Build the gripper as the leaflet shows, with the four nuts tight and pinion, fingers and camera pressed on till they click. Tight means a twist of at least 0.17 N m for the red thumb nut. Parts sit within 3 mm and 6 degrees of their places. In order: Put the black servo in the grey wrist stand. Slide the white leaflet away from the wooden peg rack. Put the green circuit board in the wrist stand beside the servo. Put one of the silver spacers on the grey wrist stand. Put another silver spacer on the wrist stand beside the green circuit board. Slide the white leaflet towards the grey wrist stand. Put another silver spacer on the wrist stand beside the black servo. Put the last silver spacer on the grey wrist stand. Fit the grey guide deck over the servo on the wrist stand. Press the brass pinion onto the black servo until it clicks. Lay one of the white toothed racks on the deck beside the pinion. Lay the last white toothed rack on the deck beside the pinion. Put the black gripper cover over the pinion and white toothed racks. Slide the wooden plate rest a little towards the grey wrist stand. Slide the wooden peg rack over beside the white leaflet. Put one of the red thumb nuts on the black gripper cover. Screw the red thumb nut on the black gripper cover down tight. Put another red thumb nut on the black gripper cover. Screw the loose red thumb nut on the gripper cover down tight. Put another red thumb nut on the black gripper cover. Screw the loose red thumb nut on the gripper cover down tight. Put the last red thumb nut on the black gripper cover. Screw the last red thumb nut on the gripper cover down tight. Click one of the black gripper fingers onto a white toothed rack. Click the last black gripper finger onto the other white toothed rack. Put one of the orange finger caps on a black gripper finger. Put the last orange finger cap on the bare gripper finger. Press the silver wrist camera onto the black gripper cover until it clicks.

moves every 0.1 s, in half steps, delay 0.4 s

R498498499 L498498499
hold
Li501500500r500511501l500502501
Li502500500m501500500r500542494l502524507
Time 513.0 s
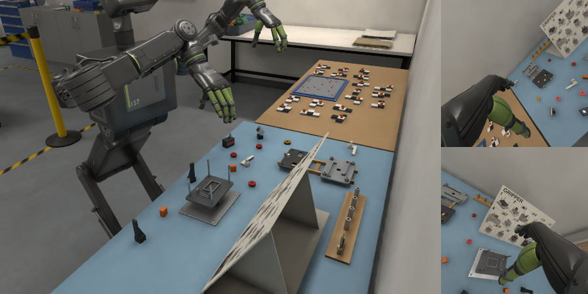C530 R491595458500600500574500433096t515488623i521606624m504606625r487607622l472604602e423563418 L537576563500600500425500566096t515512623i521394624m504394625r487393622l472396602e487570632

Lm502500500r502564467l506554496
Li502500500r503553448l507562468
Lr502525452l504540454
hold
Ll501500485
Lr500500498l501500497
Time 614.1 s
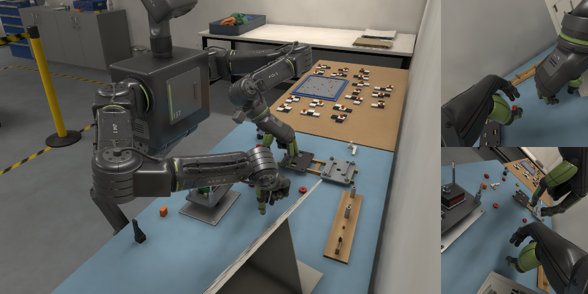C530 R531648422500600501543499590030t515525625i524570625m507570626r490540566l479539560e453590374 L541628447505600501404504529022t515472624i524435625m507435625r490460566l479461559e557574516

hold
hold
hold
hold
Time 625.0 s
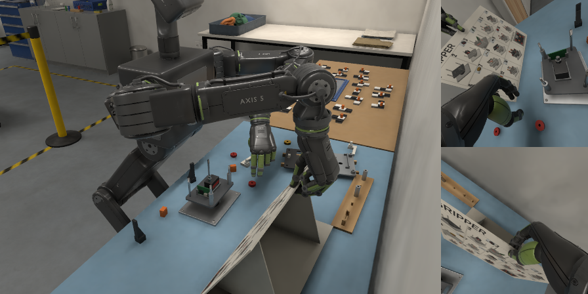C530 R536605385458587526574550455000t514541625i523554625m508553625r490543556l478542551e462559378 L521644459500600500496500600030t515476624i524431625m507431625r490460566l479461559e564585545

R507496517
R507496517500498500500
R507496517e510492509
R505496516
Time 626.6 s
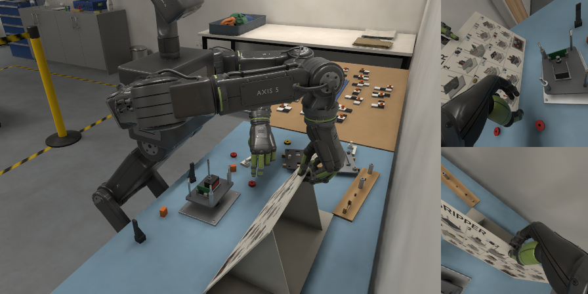C530 R541605395457587525576550458000t514541625i523554625m506553625r490543556l478542551e468558382 L521644459500600500496500600030t515476624i524431625m507431625r490460566l479461559e564585545

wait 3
R497498501t501509497i500497499m500494497
Rt500501500i500499500m500499500
Rt500498500i500502500m500502500
Rt500496500i500504500m500504500
Rt500489499i501512500m500511499r500499502l500499501
Rt501484499i500516500m500515499r500496504l501498505
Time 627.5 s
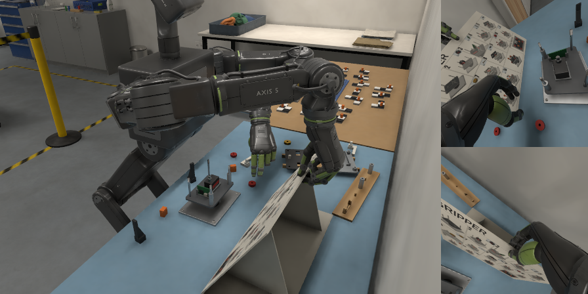C530 R541605395457587525576550458000t514540625i524554625m505554626r490543556l478542551e468558382 L521644459500600500496500600030t515476624i524431625m507431625r490460566l479461559e564585545

Rt501488500i500511500m500512500r500499505l500499504
Rm501506500r500499503l501498504
Rr500501505l500499504
Rl501499504
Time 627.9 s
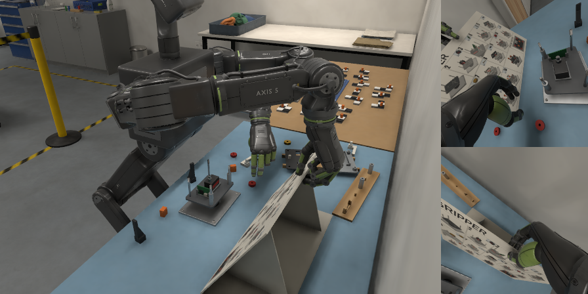C530 R541605395457586525576550458018t514530624i524565625m505563625r490542557l478541552e468558382 L521644459500600500496500600030t515476624i524431625m507431625r490460566l479461559e564585545

R500492500
R507482498r500500502
R512470495l500500501
R515464492r500499501
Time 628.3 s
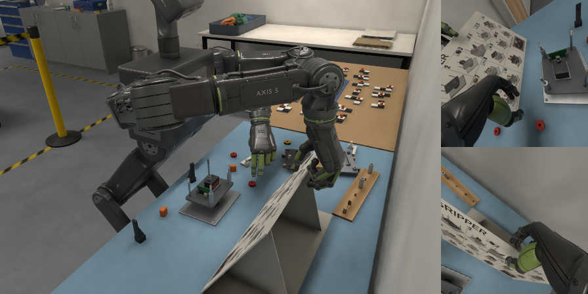C530 R541605395457586525576550458031t515524625i524570625m506569625r490541563l479539558e468558382 L521644459500600500496500600030t515476624i524431625m507431625r490460566l479461559e564585545

R515464492r500499501
R513468493
R509478497
hold
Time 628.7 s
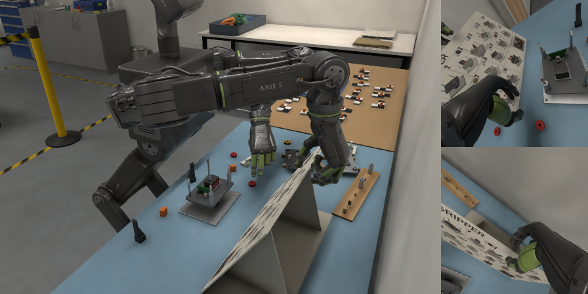C530 R543600393457586525576550458031t515524625i524570625m506569625r490541565l479539559e471557384 L521644459500600500496500600030t515476624i524431625m507431625r490460566l479461559e564585545

R499496502
hold
hold
hold
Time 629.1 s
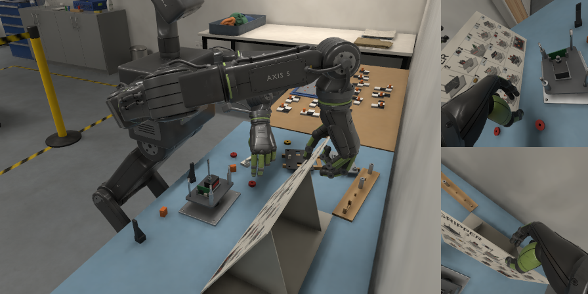C530 R546595392457586525576550458031t515524625i524570625m506569625r490540566l479539559e473555386 L521644459500600500496500600030t515476624i524431625m507431625r490460566l479461559e564585545

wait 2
L513496512t500498500i500502500m500501500
L529494522t500493499i500504499m500503499r500499499l500500499
R497498503 L548490534500502500500t500498500i500502500m500501500r500499500l500499500
L566486544t500493499i499504499m500504499r500499499l500500499
L581484549500504500500t500503501i500498501m500499501r500500501l500500501
L589484549500506500500e478482583
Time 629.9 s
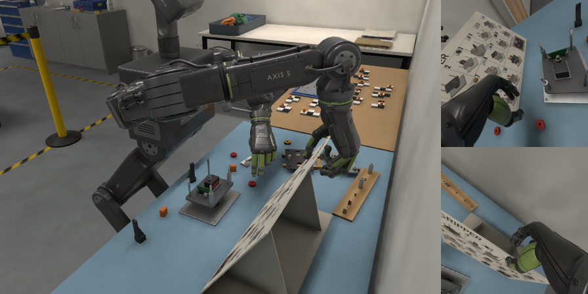C530 R546595392457586525576550458031t515524625i524570625m506569625r490540566l479539559e473555386 L523644461500600500496500600028t515475624i524432625m507431625r490460566l479461559e564584550

L595484545500506500500e478486571
L597484537500506500500i500499500e481498553
L602486524500506500500e490502526
L603490507501506498500
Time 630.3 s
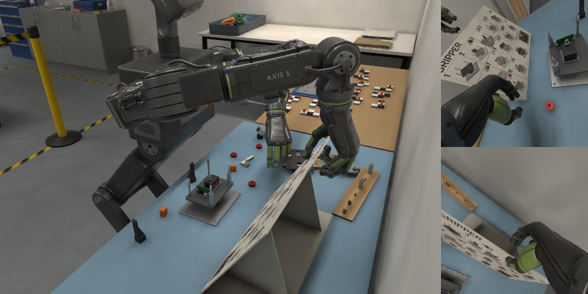C530 R546595392457586525576550458031t515524625i524570625m506569625r490540566l479539559e473555386 L539641470500600500499500600022t515471624i523434625m507434625r490459565l479461559e560581568

L597494484501506498500
L587500462500506500500
L572508439500506500500
L557516419501506498500e524512405
